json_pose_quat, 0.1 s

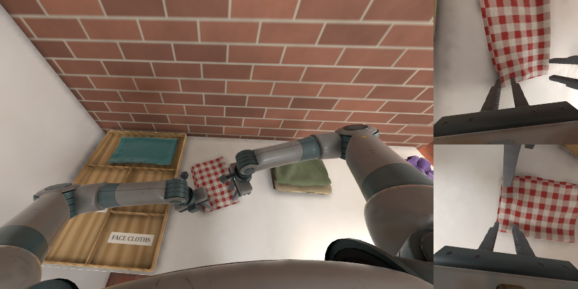R 409 -118 860, -2 11 -99, 98 19 0, 39. L 369 20 831, 6 -31 -95, 17 -93 32, 28. Base. Head -7 51. Camera 131 -9 1577, 63 -7 -78, -11 -99 0
{"right": {"position": [0.409, -0.118, 0.860], "rotation": [0.043, -0.636, -0.770, -0.037], "gripper": 0.039}, "left": {"position": [0.369, 0.020, 0.831], "rotation": [0.161, 0.983, 0.090, 0.015], "gripper": 0.028}, "base": [0.000, 0.000, 0.000], "head": [-0.114, 0.884]}

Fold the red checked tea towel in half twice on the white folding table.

{"right": {"position": [0.405, -0.126, 0.870], "rotation": [0.031, -0.636, -0.770, -0.023], "gripper": 0.043}, "left": {"position": [0.367, 0.021, 0.844], "rotation": [0.120, 0.992, 0.028, 0.008]}}
